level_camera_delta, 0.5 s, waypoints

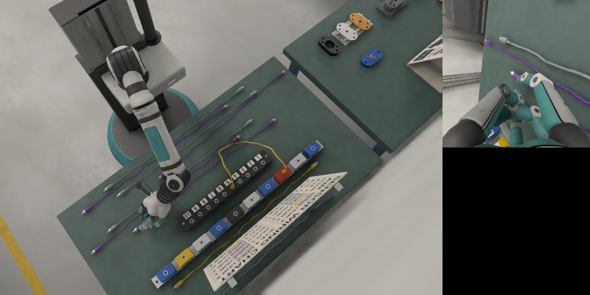R -302 1272 173, -58 67 -46, 79 60 -13, 24, tips 0 22 112, 14 -4 147, -16 -17 84, -8 12 147, -23 -8 146. Base. Camera 1311, -1 94 34, 100 1 0

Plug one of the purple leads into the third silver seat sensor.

R494527494500500500503t500506488i501499500m503500510r501501499l500500500 B500500500
